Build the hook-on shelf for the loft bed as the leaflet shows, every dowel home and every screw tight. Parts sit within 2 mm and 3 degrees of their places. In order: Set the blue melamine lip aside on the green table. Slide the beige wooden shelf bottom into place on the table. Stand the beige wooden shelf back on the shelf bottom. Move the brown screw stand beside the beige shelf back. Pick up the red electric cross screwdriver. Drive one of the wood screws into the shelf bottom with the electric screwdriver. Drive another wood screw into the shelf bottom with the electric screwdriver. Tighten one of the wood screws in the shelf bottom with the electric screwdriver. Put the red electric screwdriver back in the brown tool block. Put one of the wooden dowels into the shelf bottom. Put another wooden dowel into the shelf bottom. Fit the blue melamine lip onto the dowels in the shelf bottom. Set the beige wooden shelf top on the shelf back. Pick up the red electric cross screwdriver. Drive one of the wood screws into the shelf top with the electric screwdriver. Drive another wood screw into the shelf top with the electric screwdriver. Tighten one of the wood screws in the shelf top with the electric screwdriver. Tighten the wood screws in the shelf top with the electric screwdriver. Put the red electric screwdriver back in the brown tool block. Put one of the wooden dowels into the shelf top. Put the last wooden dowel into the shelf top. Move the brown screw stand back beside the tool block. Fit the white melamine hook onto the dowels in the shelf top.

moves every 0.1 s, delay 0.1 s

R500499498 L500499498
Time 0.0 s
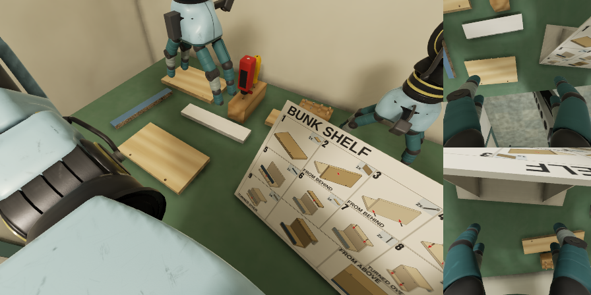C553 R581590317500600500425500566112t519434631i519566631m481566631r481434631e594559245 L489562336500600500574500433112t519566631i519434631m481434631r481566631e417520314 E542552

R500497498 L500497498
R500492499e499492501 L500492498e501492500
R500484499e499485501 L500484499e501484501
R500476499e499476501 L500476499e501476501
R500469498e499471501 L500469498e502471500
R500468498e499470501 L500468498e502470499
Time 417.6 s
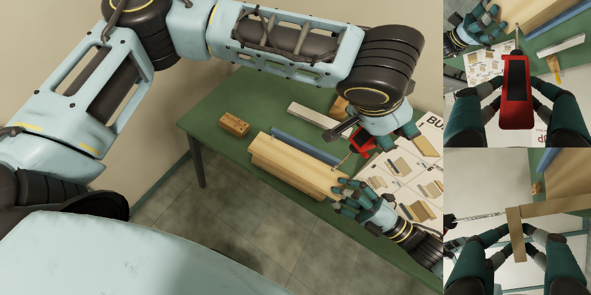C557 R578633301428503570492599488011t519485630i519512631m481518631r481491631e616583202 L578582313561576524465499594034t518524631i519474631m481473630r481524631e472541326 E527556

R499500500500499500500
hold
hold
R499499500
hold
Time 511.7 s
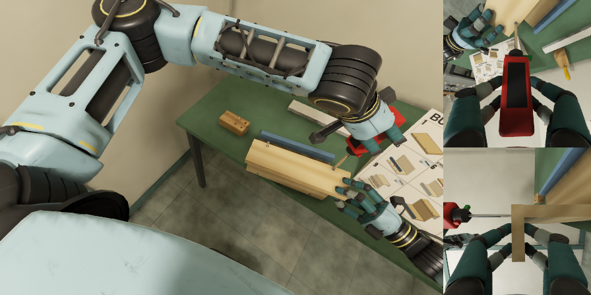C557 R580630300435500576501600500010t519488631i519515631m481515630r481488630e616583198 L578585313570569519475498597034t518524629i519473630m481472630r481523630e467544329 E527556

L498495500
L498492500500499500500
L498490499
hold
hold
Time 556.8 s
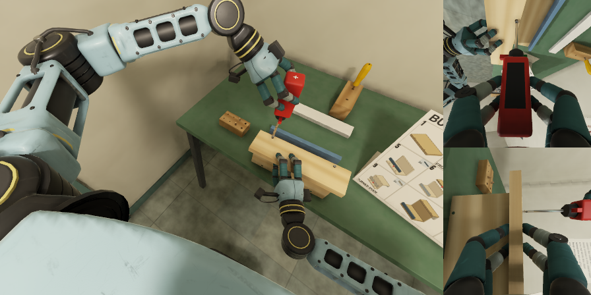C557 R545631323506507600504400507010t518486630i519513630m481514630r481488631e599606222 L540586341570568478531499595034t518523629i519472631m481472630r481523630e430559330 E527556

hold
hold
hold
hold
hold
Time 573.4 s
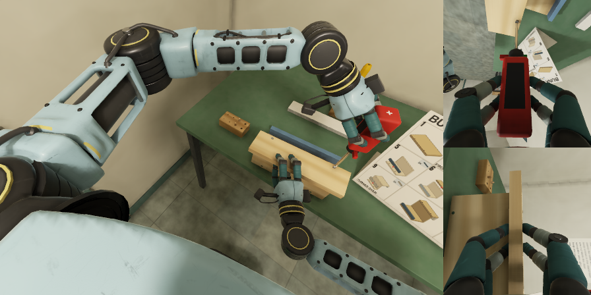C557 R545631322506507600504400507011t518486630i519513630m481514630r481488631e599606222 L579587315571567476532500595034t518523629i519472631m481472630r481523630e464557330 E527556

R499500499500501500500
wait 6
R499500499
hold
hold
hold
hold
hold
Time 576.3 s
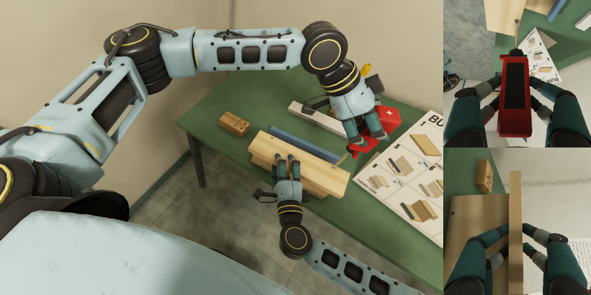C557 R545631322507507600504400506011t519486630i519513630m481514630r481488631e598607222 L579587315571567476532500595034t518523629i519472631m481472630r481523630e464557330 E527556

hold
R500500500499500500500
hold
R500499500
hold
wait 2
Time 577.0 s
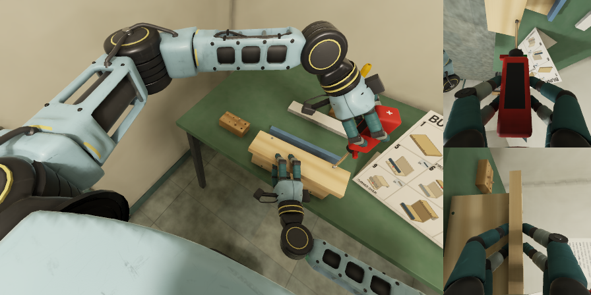C557 R545631322507507600504400507011t519486630i519513630m481514630r481488631e599606222 L579587315571567476532500595034t518523629i519472631m481472630r481523630e464557330 E527556

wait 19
R500499500500501500500
hold
hold
hold
hold
hold
hold
hold
R500500500500500499500
hold
hold
hold
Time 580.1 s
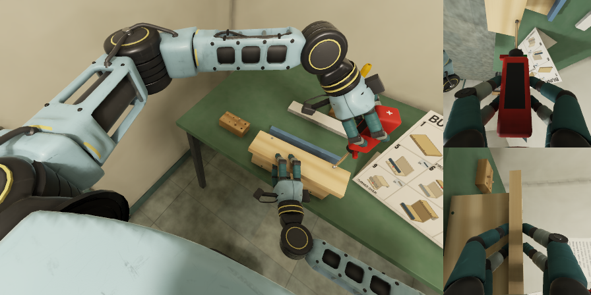C557 R545631322507507599503400507010t519486630i519513630m481514630r481488631e599607222 L579587315571567476532500595034t518523629i519472631m481472630r481523630e464557330 E527556

hold
hold
hold
hold
R500499500
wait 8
R500499500
hold
hold
hold
hold
hold
hold
hold
Rt499531482i500454457r500547451
hold
hold
R499499499
hold
hold
hold
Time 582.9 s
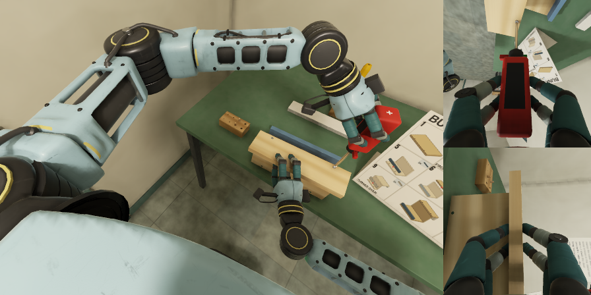C557 R545631322507507599504400507010t518486630i519513630m481514630r481488631e599607222 L579587315571567476532500595034t518523629i519472631m481472630r481523630e464557330 E527556

hold
hold
hold
hold
hold
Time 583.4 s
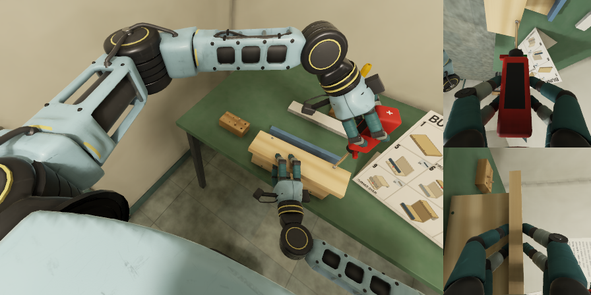C557 R545631322507507599503400507010t518486630i519513630m481514630r481488631e599607222 L579587315571567476532500595034t518523629i519472631m481472630r481523630e464557330 E527556

hold
L500504499
hold
L500506499
L500507499
L501508499
L501509499
L501510499
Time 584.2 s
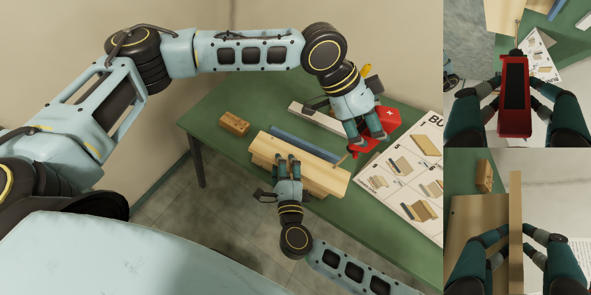C557 R545631322507507599503400507010t518486630i519513630m481514630r481488631e599607222 L580587315571566476532500595034t518522629i519472631m481472630r481523630e464558330 E527556

hold
hold
hold
hold
L501510499
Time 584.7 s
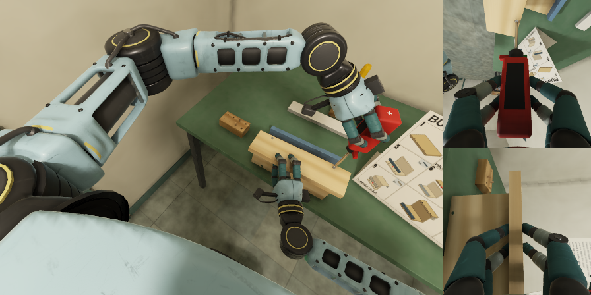C557 R545631322507507599503400507010t518486630i519513630m481514630r481488631e599607222 L580587316571566476532500595034t518522629i519472631m481472630r481523630e465558331 E527556

hold
hold
hold
hold
hold
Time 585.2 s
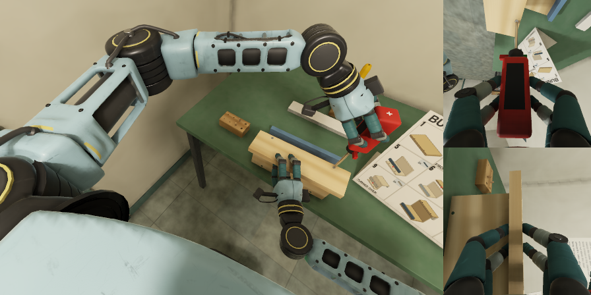C557 R545631322507507599503400507010t518486630i519513630m481514630r481488631e599607222 L580588316571566476532500595034t518522629i519472631m481472630r481523630e465558330 E527556

L501509499
hold
hold
L500509499
hold
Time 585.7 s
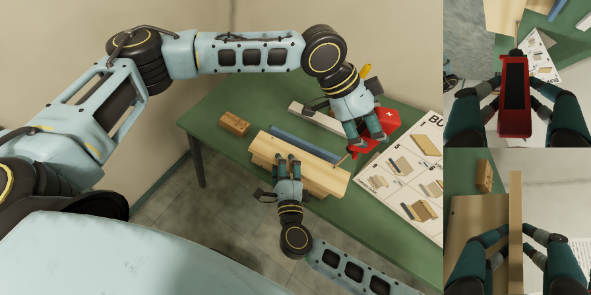C557 R545631322507507599504400507010t518486630i519513630m481514630r481487631e599607222 L580588315571566476532500595034t518522629i519472631m481472630r481523630e465558330 E527556

L500509499
L501509499
hold
hold
hold
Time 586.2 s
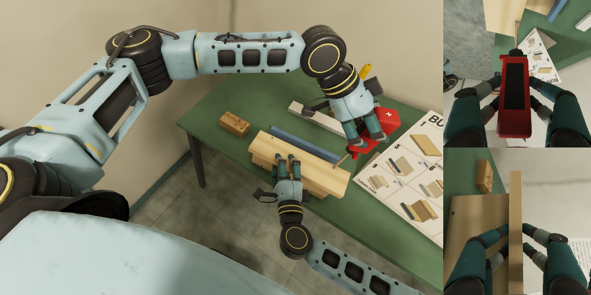C557 R545631322507507599504400507010t518486630i519513630m481514630r481487631e599607222 L580588316571566476531500595034t518522629i519472631m481472630r481523630e465558330 E527556

hold
L500510499
L501510499
L501511499
hold
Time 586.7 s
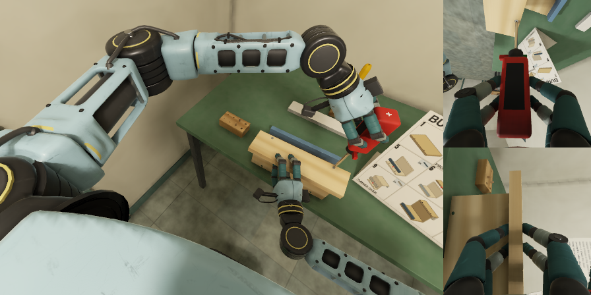C557 R545631322507507599504400507010t518486630i519513630m481514630r481487631e599607222 L580588316571566477531500595034t518522629i519472631m481472630r481523630e465558330 E527556

hold
hold
Rt501531482i500454458m500455461r500547450
hold
hold
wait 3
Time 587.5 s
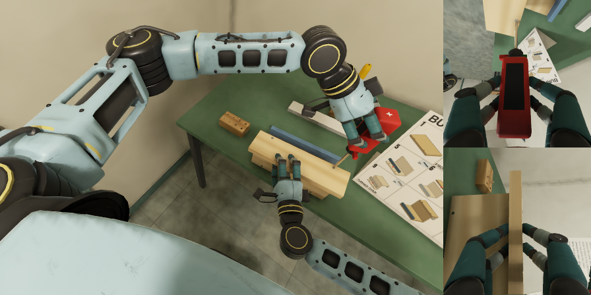C557 R545631322507507599503400507011t519486630i519513630m481514630r481487631e599607222 L580588316571566477531500595034t518522628i519471631m481472630r481523630e465558330 E527556

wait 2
L500510498
L500509499
L499507499
L499504499
L498502499
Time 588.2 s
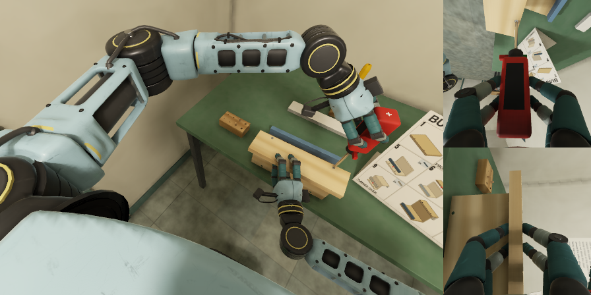C557 R545631322507507599503400507011t519486630i519513630m481514630r481487631e599607222 L580588316571566477531500595034t518522628i519472631m481472630r481523630e465558330 E527556

L498500499
L498499499
L498497498
L498491498
L496485499
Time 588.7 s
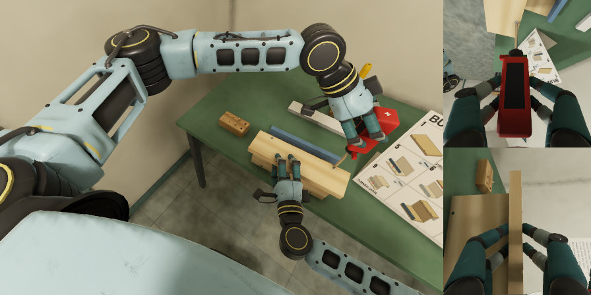C557 R544631322507507599503400507011t519486630i519513630m481514630r481487631e598607221 L579587315570567476532500595034t518522629i519472631m481472630r481523630e463558330 E527556

L486478506
L473477515e476492504
L457481526500500499500
L446488533
L439494537e446507501
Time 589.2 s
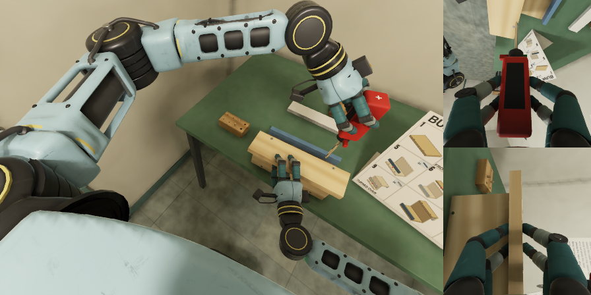C557 R544632322507507599503400507010t519486630i519513630m481514630r481487631e598607221 L570581321571567476532500595034t518522629i519472631m481472630r481523630e457556331 E527556

L437496539500501499500
L437497538
L440499536e454505492
L453506528
L469513519
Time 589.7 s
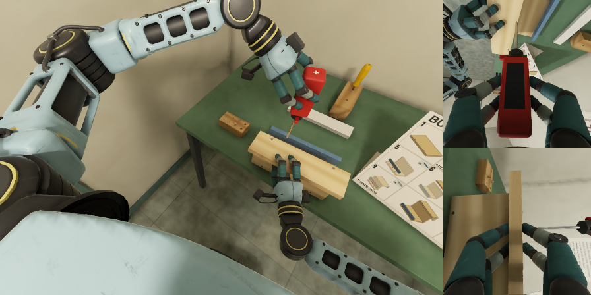C557 R545632322507507599503400507010t519486630i519513630m481514630r481487631e599607221 L545579337572565475533499594034t518522629i519472631m481472630r481523630e435559330 E527556

L485515509
R500499499501500500500 L494513503
L498507500
hold
hold
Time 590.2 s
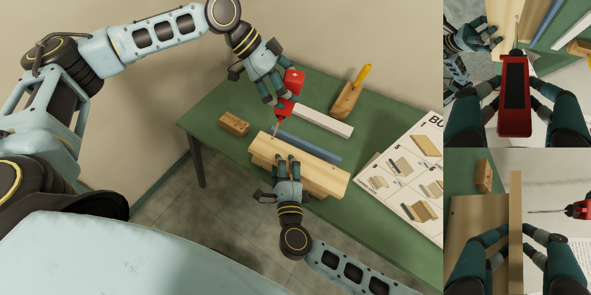C557 R545632322507506600503400506010t519486630i519513630m481514630r481487631e598607221 L539585341571566475533500594034t518522629i519472631m481472630r481523630e429561328 E527556

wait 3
L500498498
hold
hold
L499501498
L499504498
L499505499
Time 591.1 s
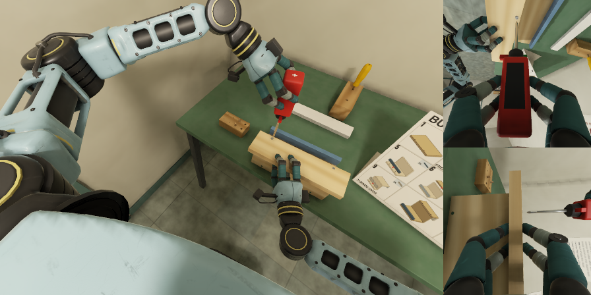C557 R545632322507506600503400506010t519486630i519513630m481514630r481487631e598607221 L539585341571566475533500594034t518522629i519472631m481472630r481523630e429561328 E527556

L499505499
L499504499
L499504498
L499503498
L500503498
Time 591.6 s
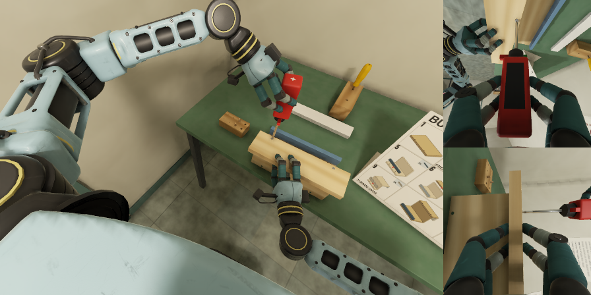C557 R545632322507506600503400506010t519486630i519513630m481514630r481487631e598607221 L539587341571566475533499594034t518522629i519472631m481472630r481523630e429562328 E527556

L501503498
L502505498499500500500
L502506498
R500498499 L502507499
L502507498500501500500
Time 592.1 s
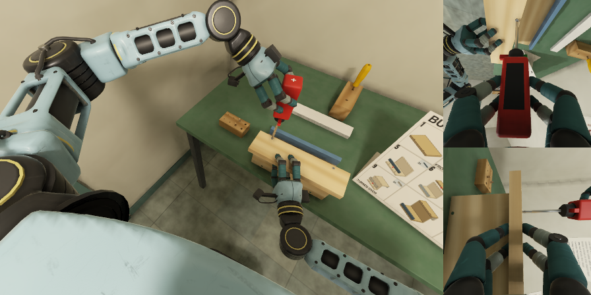C557 R545632322507506600503400506011t519486630i519513630m481514630r481487631e599607222 L540588341572565476532500595034t518522629i519472631m481472630r481523630e429563328 E527556

L502508498
hold
L501509497
hold
Rt499531481i500454459m500455462r500547449 L502510498
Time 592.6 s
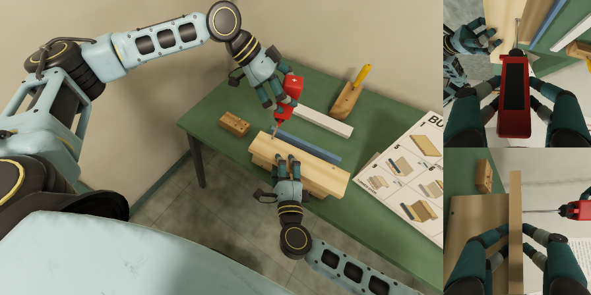C557 R545632322507506600503400506011t519486630i519513630m481514630r481487631e599607222 L540588341572565476531500595034t518522628i519472631m481472630r481523630e429563329 E527556

L502511498
hold
hold
L501511498
hold
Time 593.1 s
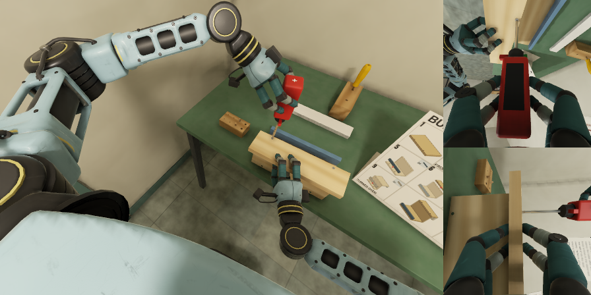C557 R545632323507506600504400506010t518486630i519513630m481514630r481487631e599607222 L540588341572565477531500595034t518522628i519471631m481472630r481523630e429563329 E527556

hold
hold
hold
hold
hold
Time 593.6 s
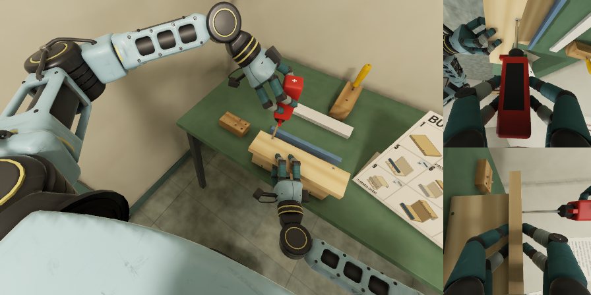C557 R545632322507506600504400506010t518486630i519512630m481514630r481487631e599607222 L540588341572565477531500595034t518522628i519471631m481472630r481523630e429563329 E527556

hold
hold
hold
hold
L501511498
hold
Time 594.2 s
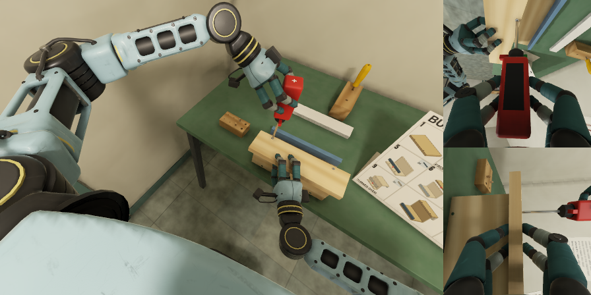C557 R545632322508506600504400506010t518486630i519512630m481514630r481487631e599607222 L540588341572565477531500595034t518522628i519471631m481472630r481523630e429563329 E527556

L501512498
hold
L502512498
hold
hold
hold
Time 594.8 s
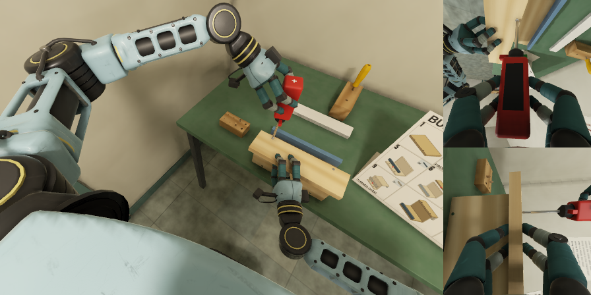C557 R545632323508506599504400506010t518486630i519512630m481514630r481487630e599607222 L541589341573565477530500595034t518521628i519471631m481472631r481523630e429563329 E527556

hold
hold
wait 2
L501511498
L500509498
L500507498
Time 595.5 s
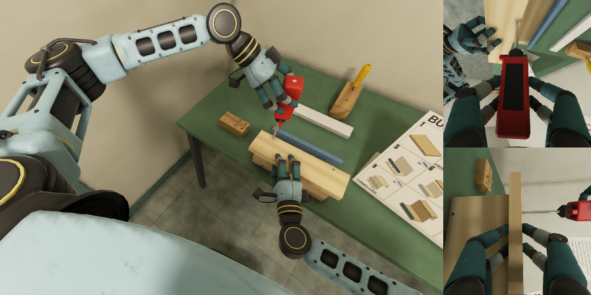C557 R545632323508506599504400506010t518486630i519512630m481514630r481487630e599607222 L541589342573565477531500595034t518521628i519471631m481472631r481523630e429563329 E527556

L499505499
L499503499
Rt501525487i500462472m500463475r500541465 L499501499
Rt500509497i500485493m500486494r500517492 L499500498
Rt500499500i500501500m500501500r500499500 L499498498
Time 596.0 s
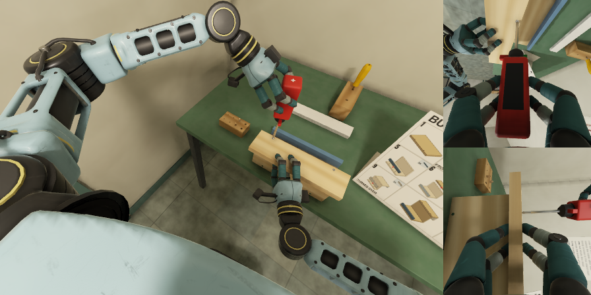C557 R545631322508506599504400506011t518485630i519513630m481514630r481487630e598607221 L540588341572565476531500595034t518522628i519471631m481472631r481523630e429563328 E527556

Rt500497500i500503500m500503500r500497500 L499494498
Rt500496500i500505500m500505500r500496500 L500489498e503493502
Rt500485499i500519500m500518500r500483499 L500480498
Rt500483500i500517501m500515501r500481500 L500474498
R499500493t500489500r500487500 L499467498
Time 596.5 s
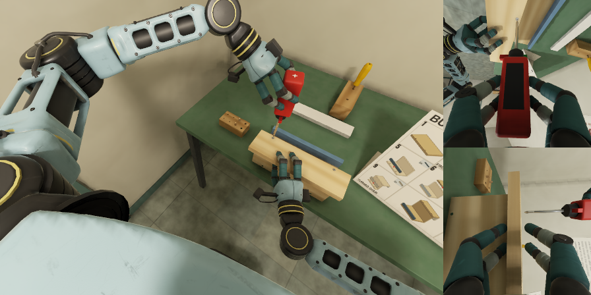C557 R545630322507506600503400506034t518473631i519524631m481524631r481475631e599606221 L540584341572565475533500595034t518522628i519471631m481472631r481523630e429561328 E527556

R499500487t500498500r500496500 L500466499
R499500479m500502500r500501500 L500468499
R498500472 L501473498
R498499468 L500482498
R498498466 L500491498
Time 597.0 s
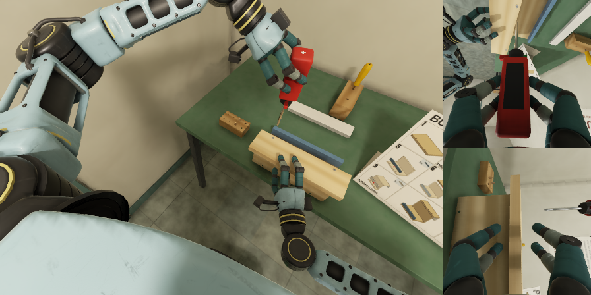C557 R544630315507506600503400506048t518468631i519532631m481532631r481468631e600606218 L540571341571565475533500594034t518522628i519471631m481472631r481523630e431556329 E527556

R498497469e505494485
R498498474
R499499484
R499500492
hold
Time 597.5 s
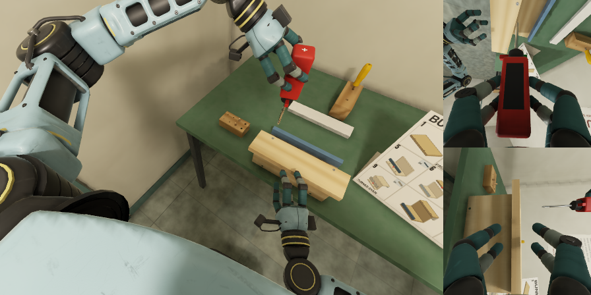C557 R544630305507506600503400506048t518468631i519532631m481532631r481468631e602605211 L540571341572565475533500594034t518522628i519471631m481472631r481523630e431556329 E527556

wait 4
R500500498
hold
hold
hold
R501493494 L499500501500496501500
R503486490 L499501504500491503500
R506476483 L498502507500485505500
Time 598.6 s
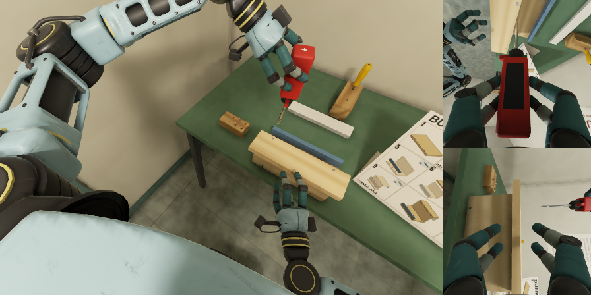C557 R544630304507506600503400506048t518468631i519532631m481532631r481468631e602605210 L540571341572565476532500595034t518522628i519471631m481472631r481523630e431556329 E527556

R508470479 L498502509500480506500
R509466476 L498502510500477507500e495487498
R509465475 L498503510499476507500
R507468478 L499503511499476507500
R506474482 L499504513499476506500
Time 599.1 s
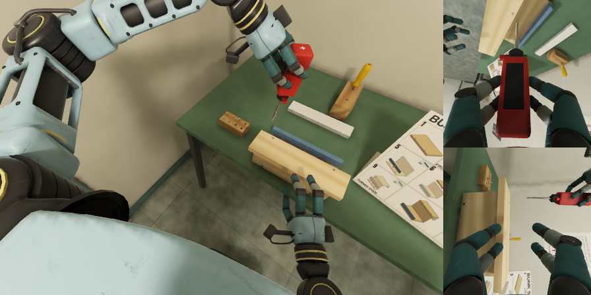C557 R547618296507507600503400507048t518468631i519532631m481532631r481468631e608598204 L539573346570571495505502600034t518522628i519471631m481472631r481523630e429552329 E527556

R504483489 L499506517500476505500
L499508522501476505500
R500497498 L499509526501476504500
L499510529501475503500e510493502
L498511531502475501500
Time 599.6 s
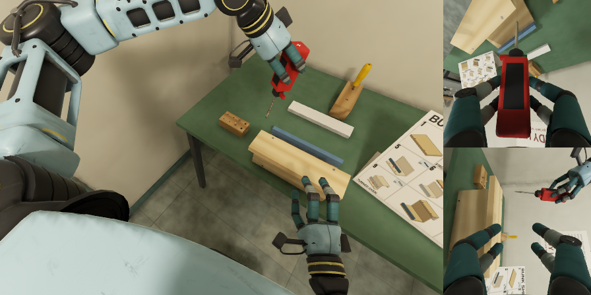C557 R548611292507507600503400506048t518468631i519532631m481532631r481468631e610594200 L539576356561577520467502594034t518522628i519471631m481472631r481523630e432548329 E527556

L498512533502475500500
L498514536503475500500
L498515538503475499500
L498515542504475499500
L498516544504475498500
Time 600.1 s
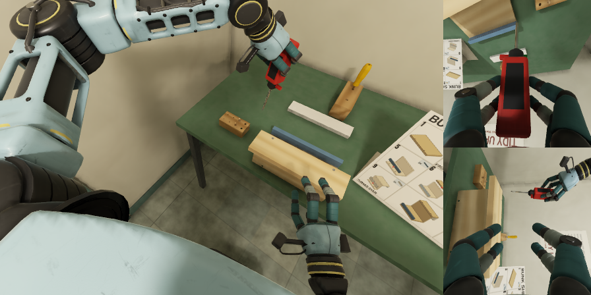C557 R548611292507506600503400506048t518468631i519532631m481532631r481468631e610594200 L538582370550576540439499579034t518522628i519471631m481472631r481523630e436548330 E527556

L498517547505476497500e522505503
L498519549505476496500
L498520552506476495500
L498520553506477495500
L498519548506480495500
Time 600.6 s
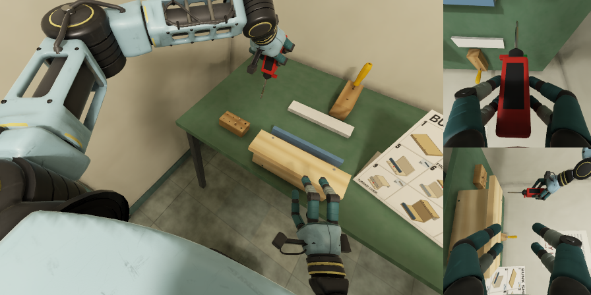C557 R548611291507506600503400506048t518468631i519532631m481532631r481468631e610594200 L538589391536572560415499553034t518522628i519471631m481472631r481523630e445550331 E527556

L499515540505484496500
L499509524504490497500
L499504511
hold
hold
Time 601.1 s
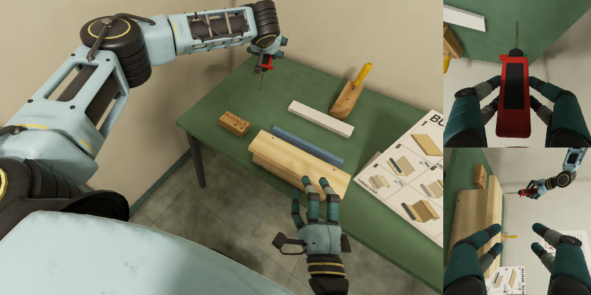C557 R548611291507506600503400506048t518468631i519532631m481532631r481468631e610594199 L537595406526566570406501534034t518522628i519471631m481472631r481523630e455555331 E527556

hold
hold
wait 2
R497498501501499499500
R491493505503495499500
R483486511506489498500
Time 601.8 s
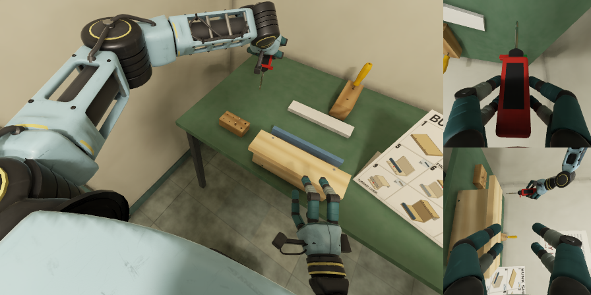C557 R548611291507506600503400506048t518468631i519532631m481532631r481468631e610594200 L537596407526566571406501534034t518522628i519471631m481472631r481523630e455555331 E527556

R472478518510482497500
R462471521514476495500
R452465522516470492500
R444461519518464488500
R438462514518459483500e505490532
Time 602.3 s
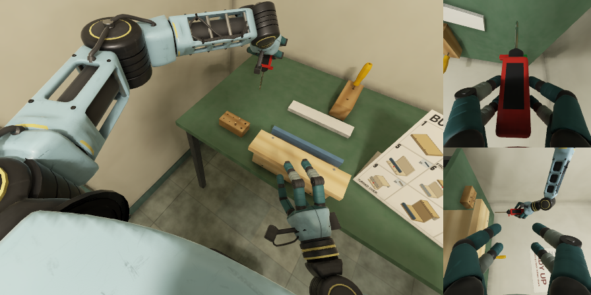C557 R536601299482492598498400492048t518468631i519532631m481532631r481468631e611594206 L537596407526566571406501534034t518522628i519471631m481472631r481523630e455555331 E527556

R436468506517455477500
R439477499516454470500e504484537 L499498498
R446489494514455463500
R459501493511458457500e503478541
R476512495508463451500e502474541
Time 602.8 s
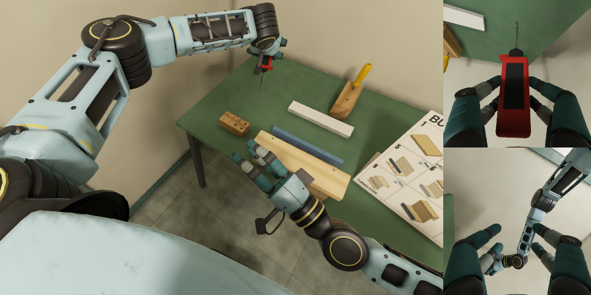C557 R509590301426488566480410461048t518468631i519532631m481532631r481468631e612590220 L537596407526566571406501533034t518522628i519471631m481472631r481523630e455555331 E527556

R494518499506469448500e500471540
R512520505505476445500e499469538
R529517512504484445500e498466536
R542510517503491446500e497465533
R551502520502497450500e496465529
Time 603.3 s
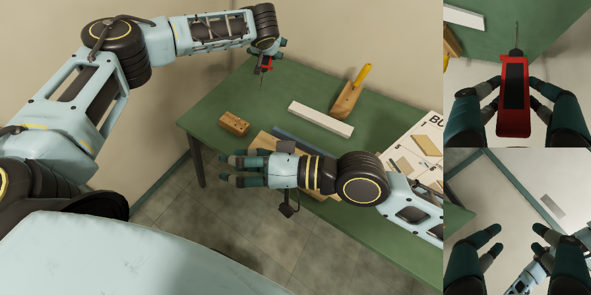C557 R507599300416545531447442438048t518468631i519532631m481532631r481468631e613578236 L537596406526566571406501533034t518522628i519471631m481472631r481523630e455555331 E527556

R553493520501501454500e494467526
R552486518501504460500e494470522
R547482515501506466500
R538482510501506473500e496479513
R528484507501506481500
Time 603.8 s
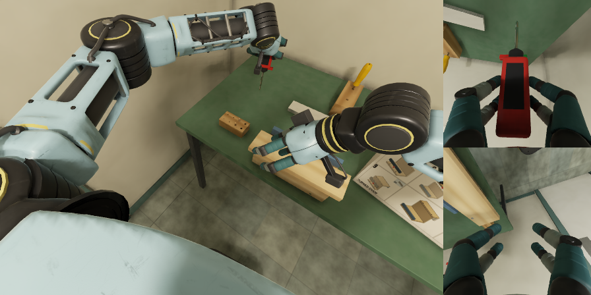C557 R529597308458585532423485438048t518468631i519532631m481532631r481468631e612565245 L537596406526566571406501534034t518522628i519471631m481472631r481523630e455555331 E527556

R517489503501504488500
hold
hold
hold
hold
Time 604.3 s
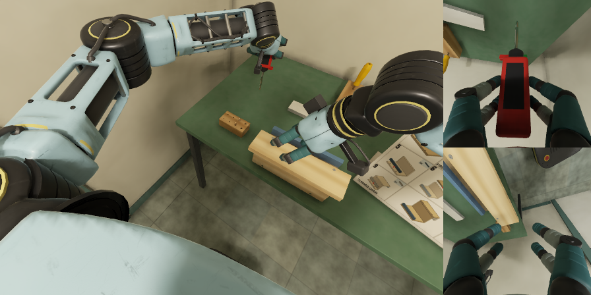C557 R537593311476591534419500442048t518468631i519532631m481532631r481468631e611560248 L537596406526566571406501534034t518522628i519471631m481472631r481523630e455555331 E527556

B501500499
B507498493
B516496483
B526493472
B535490463
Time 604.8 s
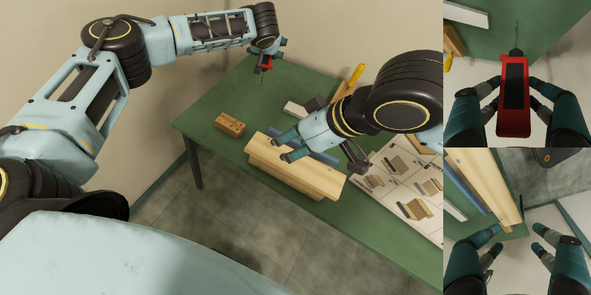C557 R538593311476591535419501442048t518468631i519532631m481532631r481468631e611560249 L538595407526565571406501534034t518522628i519471631m481472631r481523630e455555331 E527556

B543488456
B548486450
B550485447
B550485446
B549486448
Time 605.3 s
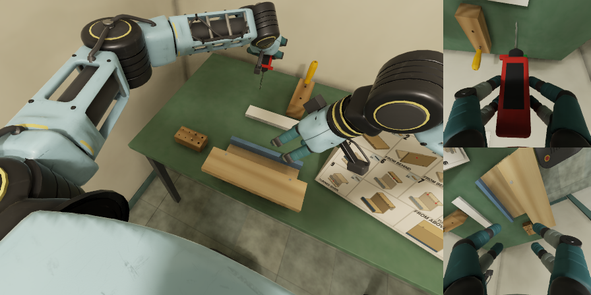C557 R537594311476591534419500442048t518468631i519532631m481532631r481468631e608560247 L537596406526566571406501534034t518522628i519471631m481472631r481523630e451555328 E527556

B545487453
B539489460
B530491468
B521494477
B511497488
